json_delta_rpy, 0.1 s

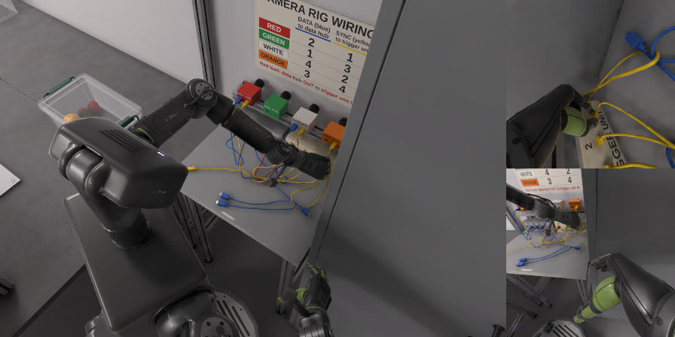R 312 -145 135, -14 61 -78, 98 22 0, 96, tips 15 -12 123, 21 106 124, 4 106 125, -13 107 122, -28 104 102. L 638 147 53, 62 26 -74, -39 92 0, 0, tips 15 -37 124, 16 -57 126, 7 -45 63, -10 -43 56, -22 -42 51. Base. Camera 61 -356 1085, 30 50 -81, 85 -53 -1

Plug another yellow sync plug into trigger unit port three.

{"left": {"position": {"x": 1.4, "y": -0.3, "z": -0.1}}}
